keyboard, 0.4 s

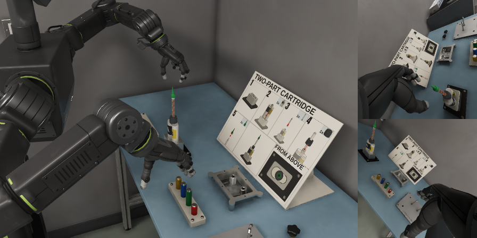R -32 489 600, 0 100 0, 85 0 53, 81, tips 13 -10 103, 18 89 104, 3 90 105, -11 90 102, -24 88 86. L -21 489 1127, -3 100 3, -97 -4 23, 45, tips 12 -11 104, 20 -68 105, 5 -68 105, -9 -34 55, -18 -33 50. Camera 772, 0 50 87, 100 0 0

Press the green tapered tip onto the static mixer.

L> d1 r15 w54 k1 e5 l1 z12 thumb 1 5 0 index 0 -6 0 middle 0 -6 0
